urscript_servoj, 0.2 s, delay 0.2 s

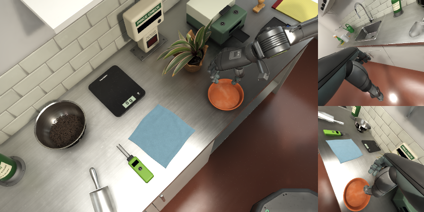R joints -5 65 121 43 -70 42, 493 -541 1091, -1 1 -100, 98 -21 -1, 45, tips 18 23 148, 25 86 149, 5 86 149, -15 87 145, -33 91 130. L joints 36 15 99 11 -97 12, 729 265 1125, 0 0 -100, -100 0 0, 114, tips 18 13 147, 25 -124 148, 5 -124 149, -15 -125 145, -33 -123 122. Torso joints 940. Camera 655 -10 2009, 8 -42 -90, -100 -2 -8
servoj([-0.0908, 1.1383, 2.1169, 0.7491, -1.2190, 0.7290]) # right
rq_move(155) # right
set_thumb([0.018, 0.023, 0.148]) # right
set_index([0.025, 0.086, 0.149]) # right
set_middle([0.005, 0.086, 0.149]) # right
set_ring([-0.015, 0.087, 0.145]) # right
set_little([-0.033, 0.091, 0.130]) # right
servoj([0.6244, 0.2570, 1.7334, 0.1948, -1.6868, 0.2048]) # left
rq_move(0) # left
set_thumb([0.018, 0.013, 0.147]) # left
set_index([0.025, -0.124, 0.148]) # left
set_middle([0.005, -0.124, 0.149]) # left
set_ring([-0.015, -0.125, 0.145]) # left
set_little([-0.033, -0.123, 0.122]) # left
set_torso([0.940])

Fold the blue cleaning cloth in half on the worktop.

servoj([0.1612, 0.7595, 1.9827, 0.4324, -1.5379, 0.6908]) # right
rq_move(162) # right
set_thumb([0.018, 0.026, 0.148]) # right
set_index([0.025, 0.085, 0.149]) # right
set_middle([0.005, 0.085, 0.149]) # right
set_ring([-0.015, 0.086, 0.145]) # right
set_little([-0.033, 0.088, 0.130]) # right
servoj([0.6236, 0.2577, 1.7354, 0.1964, -1.6880, 0.2056]) # left
